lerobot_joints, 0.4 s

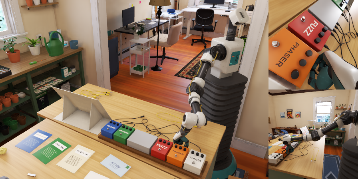R joints 30 45 48 27 -92 117, 380 -657 33, 35 23 -91, -74 -52 -42, 1, tips 19 34 107, 18 56 109, 7 44 69, -10 41 62, -21 40 56. Torso joints 430. Base. Camera 1237 -1397 1051, -80 37 -48, 42 91 0
{"j1.pos": 29.5, "j2.pos": 45.4, "j3.pos": 48.3, "j4.pos": 27.1, "j5.pos": -92.3, "j6.pos": 116.8, "grip.pos": 1, "thumb_x.pos": 18.7, "thumb_y.pos": 33.9, "thumb_z.pos": 106.8, "index_x.pos": 18.5, "index_y.pos": 55.7, "index_z.pos": 108.6, "middle_x.pos": 6.8, "middle_y.pos": 43.6, "middle_z.pos": 69.1, "ring_x.pos": -9.9, "ring_y.pos": 41.0, "ring_z.pos": 61.5, "little_x.pos": -21.1, "little_y.pos": 39.7, "little_z.pos": 55.6, "t1.pos": 430.0, "forward.pos": 0.0, "left.pos": 0.0, "turn_left.pos": 0.0}

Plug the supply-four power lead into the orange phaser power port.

{"j1.pos": 29.4, "j2.pos": 45.4, "j3.pos": 48.3, "j4.pos": 27.2, "j5.pos": -92.2, "j6.pos": 116.9, "grip.pos": 13, "thumb_x.pos": 18.3, "thumb_y.pos": 24.2, "thumb_z.pos": 107.8, "index_x.pos": 17.4, "index_y.pos": 67.1, "index_z.pos": 107.8, "middle_x.pos": 6.8, "middle_y.pos": 43.7, "middle_z.pos": 69.4, "ring_x.pos": -9.9, "ring_y.pos": 40.9, "ring_z.pos": 62.4, "little_x.pos": -21.5, "little_y.pos": 39.7, "little_z.pos": 56.9, "t1.pos": 430.0, "forward.pos": 0.0, "left.pos": 0.0, "turn_left.pos": 0.0}
